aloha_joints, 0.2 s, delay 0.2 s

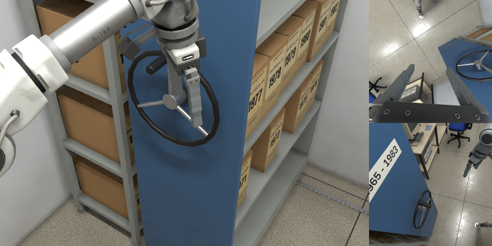R joints -28 18 -1 54 0 101 17, 452 219 818, 11 5 -99, -17 98 3, 80. Torso joints 272. Camera 335 -364 1280, 14 75 -65, 98 -20 -1
[-0.486, 0.313, -0.025, 0.935, 0.005, 1.771, 0.291, 1.00, 0.272]

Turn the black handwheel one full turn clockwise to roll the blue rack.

[-0.625, 0.301, 0.054, 1.020, -0.040, 1.558, 0.305, 1.00, 0.272]
